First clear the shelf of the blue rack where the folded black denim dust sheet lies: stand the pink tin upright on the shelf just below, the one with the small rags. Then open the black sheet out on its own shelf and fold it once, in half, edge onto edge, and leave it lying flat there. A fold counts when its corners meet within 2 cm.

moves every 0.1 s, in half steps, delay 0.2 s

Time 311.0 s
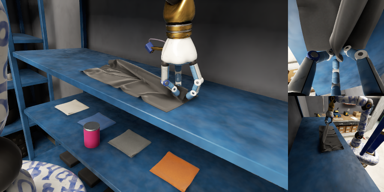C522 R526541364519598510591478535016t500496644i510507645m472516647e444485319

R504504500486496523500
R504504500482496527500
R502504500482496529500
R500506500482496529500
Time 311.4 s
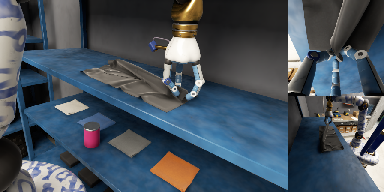C522 R526541364504600502592495539016t500496644i510507645m472516647e454487323

R502506500482496529500
R502506502484496527500
R502506500486496521500
R500504500491498515500
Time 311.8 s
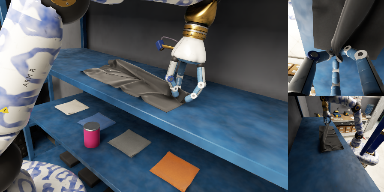C522 R526542363485598489590519540016t500496644i510507645m472516647e468493329

R500500500495498508500
R500500500498500504500
hold
hold
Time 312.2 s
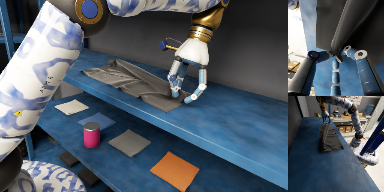C522 R526543363478596484587527541016t500496644i510507645m472516647e472497331

hold
Rt500499500i496497498
Rt500485501i511505501
hold
Rt500484501i511506501
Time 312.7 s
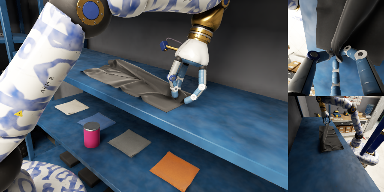C522 R526543363478596484587527540017t500494645i510507646m472516647e472497332

Rt500480502i512507501
Rt500479502
Rt500480500
hold
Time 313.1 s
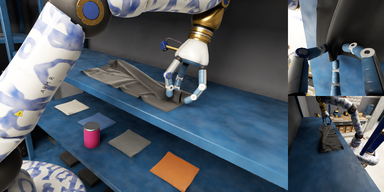C522 R526543363478596484587527540046t500467647i525515647m472516647e472497332

hold
hold
hold
R500496494510496503500
R501494488521490508500
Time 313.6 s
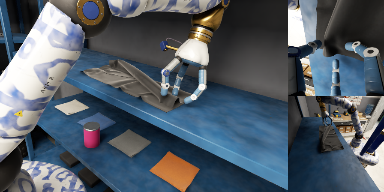C522 R526543363478596484587527540056t500456646i528516647m472516647e472497332

R499492482533486513500
R500490480541486515500
R502490480543486515500
R502492480539486515500
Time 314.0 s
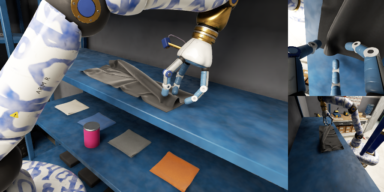C522 R526542361472596499582525551056t500456646i528516647m472516647e472495325

R497498486533488509500
R495502490528490502500
R493502491524490500500
R493504491524490500500
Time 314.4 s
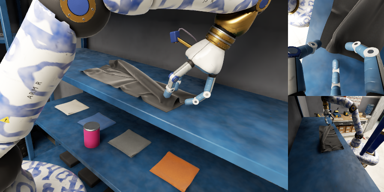C522 R526540358463591521575516564056t500456646i528516647m472516647e472495319

R495506492524490498500
R493504491526492498500
R493504491526492500500
R493506491524492500500
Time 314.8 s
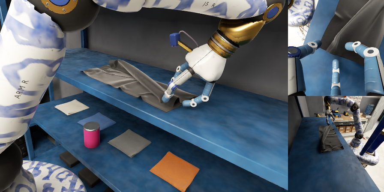C522 R524541357462586534570503571056t500456646i528516647m472516647e470493315

R488506497520492500500
R482502503514494499500
R477500512508498499500
R473500516
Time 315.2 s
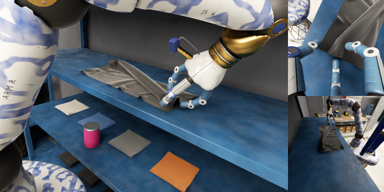C522 R522542357460580545566491575056t500456646i528516647m472516647e467492312

R471500510498502502500
R474498500496506504500
R477498488496510506500
R479496480495510508500
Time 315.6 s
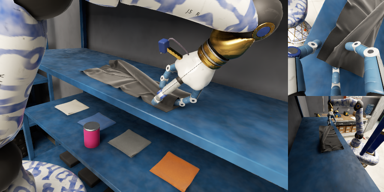C522 R516543359460579546566490574056t500456646i528516647m472516647e462489313

R482496479493510508500
R483498481493510508500
hold
R496500496
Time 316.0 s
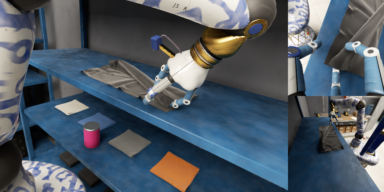C522 R512542355460579546572496569056t500456646i528516647m472516647e457488312

hold
hold
hold
R507498492
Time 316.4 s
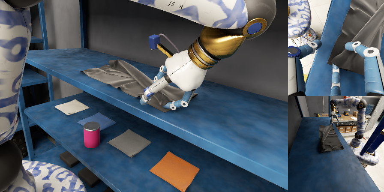C522 R511542354459579546573498568056t500456646i528516647m472516647e457488312

R515500483
R520500479
R520500479
R518500481
R518500481
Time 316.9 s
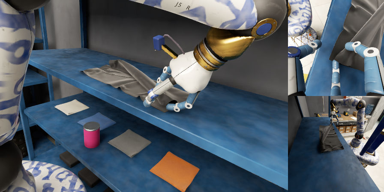C522 R514542351459579546573498568056t500456646i528516647m472516647e459488312

R511500489
R504500496
hold
hold
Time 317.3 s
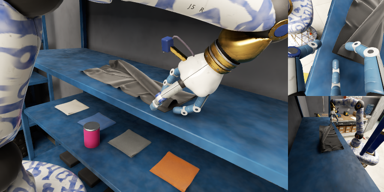C522 R517542348459579546573498568056t500456646i528516647m472516647e462490311

R504472496496502494500t500502501i498498500m503499500
R502448500495504488500t500508501
R476454530490506493500t500512500
R449472562486510501500t500513500
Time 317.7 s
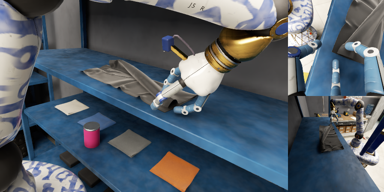C522 R518538348462581545574497567054t500457647i527516647m473515647e460489311

R435488581483512507500t500504499i494497498m506496498
R431496585483512509500t500510496i484491493m516491493
R431500585487512509500t500502499i498499499m501499499
R433500585489512509500t500502501i505503502m494503502
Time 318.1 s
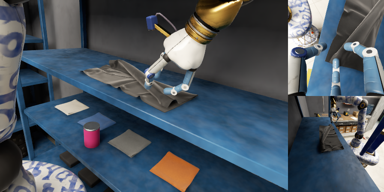C522 R507533360465585539578504562040t500468646i523513646m478513646e450486316

R433502585491512507500t500498502
R435502587492512505500
R435504589490510503500
R435504589490510503500
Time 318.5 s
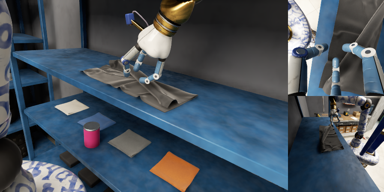C522 R492534378463586535583513554040t500471646i524514646m476514646e444485319

R435504589492512503500
R437504589492512501500
R439506590492510499500
R443510592492510493500
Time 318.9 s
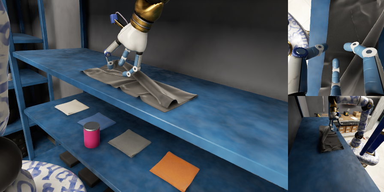C522 R479535397464588531587519546042t500471646i525514647m475514647e443485322

R457516591496510480500
R471520588499510466500
R483518567497506464500
R491510543494504469500
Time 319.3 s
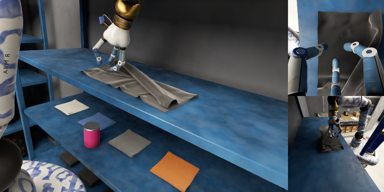C522 R468538415475593528591513539042t500471646i525514647m475514647e446486327

R498504520497502482500
hold
hold
hold
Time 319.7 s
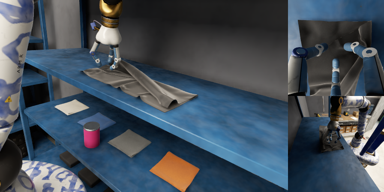C522 R467540423492596526593498536042t500471646i525514647m475514647e446487331

hold
R500500500
R504502504494498498500
R509506511482492495500
R513512517473486492500
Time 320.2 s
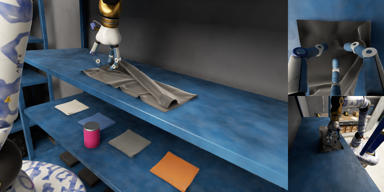C522 R467540423493596526593497536042t500471646i525514647m475514647e447487331

R516514523467482487500
R513516519471484488500
R507518513481490492500
R504520504
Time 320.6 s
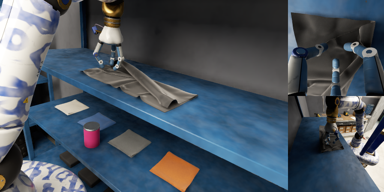C522 R470542426498600506589499546042t500471646i525514647m475514647e455494346

R502520500
R500516498
R500508498
hold
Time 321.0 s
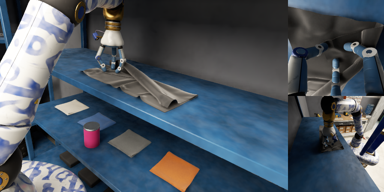C522 R471546427500600500587500549042t500471646i525514647m475514646e456495348

hold
hold
R500504500
R500502500
Rt500500501
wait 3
Rt500503500i498499500m502499500
Rt500506500i496497500m504498500
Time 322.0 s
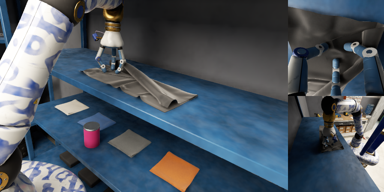C522 R470546427500600500587500549042t500472647i525515647m475515646e456495348

hold
Rt500506500i496497500m504497500
Rt500505500i495498500m504497500
Rt500505500i495498500m504497500
Rt500505500i495498500m504497500
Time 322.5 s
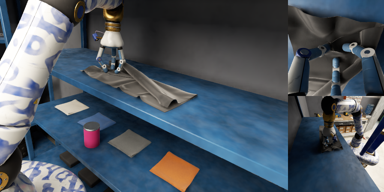C522 R470546427500600500587500549033t500477647i522512647m478513647e456495348

Rt500505500i495497500m505497500
Rt500505500i495497500m505497500
Rt500505500i495497500m505497500
Rt500505500i495497500m505497500
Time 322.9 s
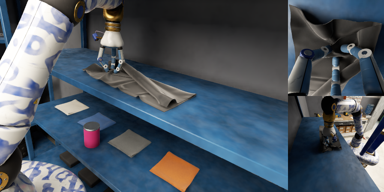C522 R470546427500600501587500549021t500484647i517510647m482510647e456495348

Rt500505500i495497500m505497500
Rt500505500i495497500m505497500
Rt500505500i494497500m506497500
Rt500506499i494496499m506497499
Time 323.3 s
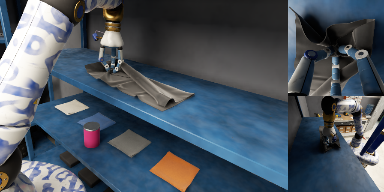C522 R470546427500600501587500549010t500490647i512507647m487507647e456495348

Rt500506499i498499499m507496499
Rt500508496i489494494m511494494
Rt500521487i474485481m526485481
Rt500531477i462478465m537478465
Rt500534474i460476460m540477460
hold
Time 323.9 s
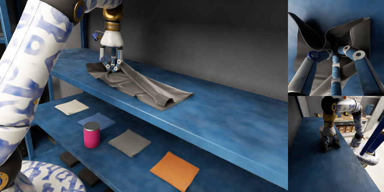C522 R470546427500600501587500549003t500493647i509506647m491506647e456495348

Rm539477461
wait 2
R500498500502500500500
R498490500506500498500
R496484498510500499500
R494482496512500499500
R496482498510500499500
R498484500508500499500
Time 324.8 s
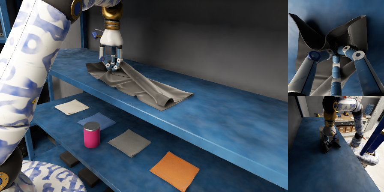C522 R470544427501600504587497549003t500493647i509506647m491506647e455494346

R498490500
hold
hold
hold
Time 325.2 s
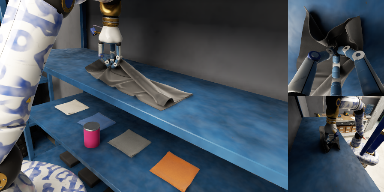C522 R469541427502599510587494548003t500493647i509506647m491506647e453492342

R500504500496500500500
R500508500494500502500
R500512502492500501500
R500512500490500501500
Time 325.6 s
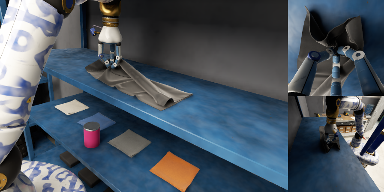C522 R469542427501600508587495549003t500493647i509506647m491506647e454492344

R500510500490500501500
R500510500492500501500
R500506500
R500502500498500500500
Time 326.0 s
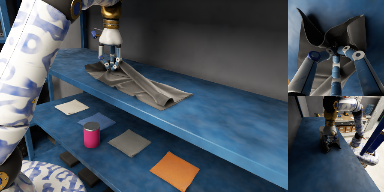C522 R469544427500600502587499549003t500493647i509506647m491506647e455494347

hold
hold
hold
hold
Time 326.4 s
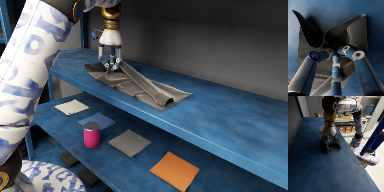C522 R469545427500600500587499549003t500493647i509506647m491506647e455495348

hold
Rt500529478i465479466m535479467
Rt500511490i482489485m518489485
Rt500488498i506503497m494502497
Rt500480500i515508500m485508500
Rt500478501i518510501m483510501
Rt500486501m487508502
Rt500496500i505503500m495503500
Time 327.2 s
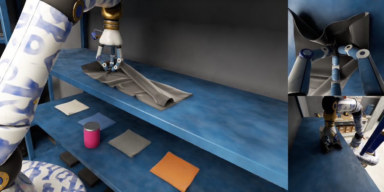C522 R469545427500600500587499549023t500479646i516509646m483509645e455495348

Rt500501500m500501500
Rm501500500
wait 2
R496500502t500502500i498499500m502499500
R492502503t500504500i496498500m504498500
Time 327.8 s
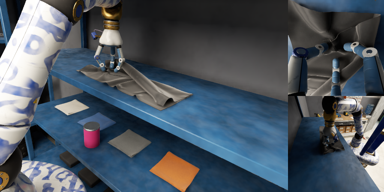C522 R469545427500600500587499549041t500472646i525514646m475514646e455495348

Rt500504500m504498500
R496500500t500504500i496498500m504498500
Rt500504500i496498500m504498500
Rt500504500i496498500m504498500
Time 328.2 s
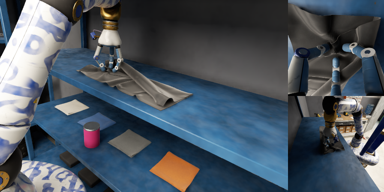C522 R468545428500600500587499549033t500476646i521512646m479512646e455495348

Rt500504500i496498500m504498500
Rt500504500i496498500m504497500
Rt500504500i496498500m504497500
Rt500504500i496498500m504497500
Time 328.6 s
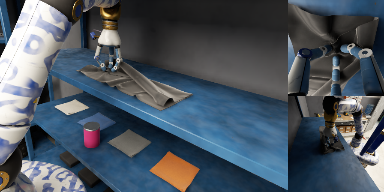C522 R468545427500600500587499549023t500481646i517510646m484510646e455495348

Rt500504500i496498500m504498500
Rt500504500i496497500m504498500
Rt500504500i496497500m504498500
Rt500505500i496497500m504497500
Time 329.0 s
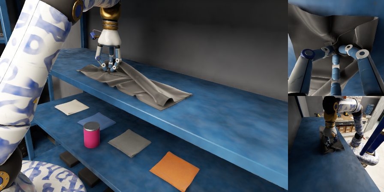C522 R468545427500600500587499549013t500486646i513508647m488507647e455495348

Rt500505500i495497500m505497500
Rt500505500i495497500m505497500
Rt500505500i495497500m506497500
Rt500506500i494496499m507496499
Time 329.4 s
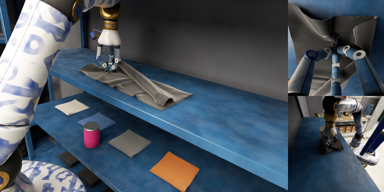C522 R468545427500600500587499549005t500490647i510505647m491505647e455495348

Rt500507499i492496498m508496498
Rt500503499i493496498m505497498
Rt500515492i482489488m519489488
R500498500502500500500t500528482i467481473m533480472
R500494500506500500500t500537471i458476455m543475454
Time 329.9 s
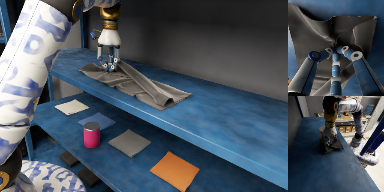C522 R468545427500600500587499549003t500491649i508505650m492505650e455495348

R498492498510500499500t500537471
R496492496510500497500
R496490496512500497500
R498488498512500499500
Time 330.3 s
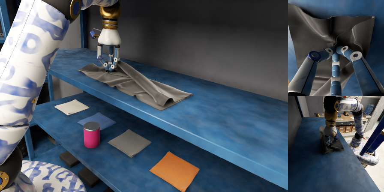C522 R468544427501600505587497549001t500492648i507504649m493504649e453493345

R498488498512500499500
R498490498512500499500
R496490498512500499500
R496490498510500499500
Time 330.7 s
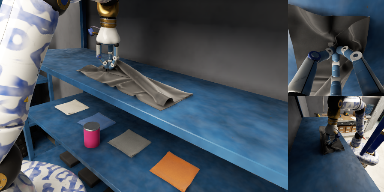C522 R467542427502599514587491548001t500492648i507504649m493504649e450490339

R498492498508500499500t500536472
hold
hold
hold
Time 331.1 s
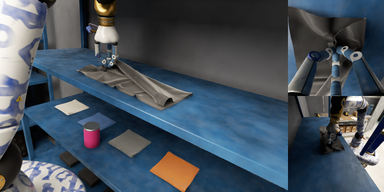C522 R467540427503598520587487547001t500492648i507504649m493504649e448488336

hold
hold
R496496498510502497500
R492492497518504495500
R489486493522504496500
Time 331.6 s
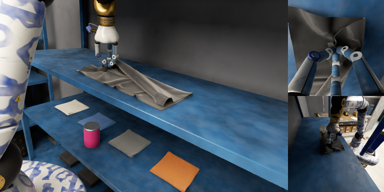C522 R467540427504597523587485547001t500492648i507504649m493504649e447488334

R488486495522506496500
R486484495524508496500
R482482495522508496500
R477482492520512498500i458476456
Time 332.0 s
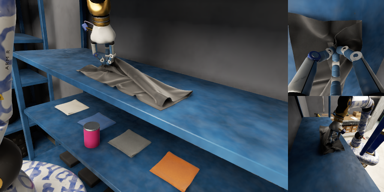C522 R464537427508592538588476540001t500492648i508504649m493504649e437485325

R471486492516514501500
R465494489506516504500
R463504489495518510500
R463510491491518511500
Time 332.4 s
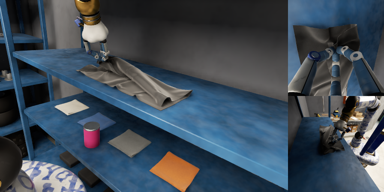C522 R459535425512587547591471529001t500492648i508504649m493504649e429484319

R469510492493516511500
R478506494
R492502497498504502500
hold
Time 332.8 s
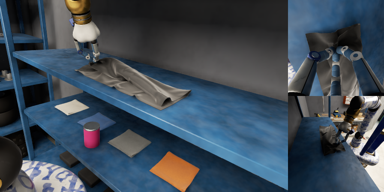C522 R452537423511590542596480519001t500492648i508504649m493504649e427484318

hold
hold
hold
R488502503498504504500
R473504508495508508500
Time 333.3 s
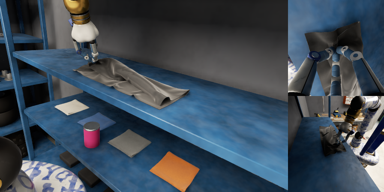C522 R452537423511591541596480518001t500492648i508504649m493504649e427484319

R469506510493508510500
R471508506491508507500
R478510502487506507500
R486510499486504505500
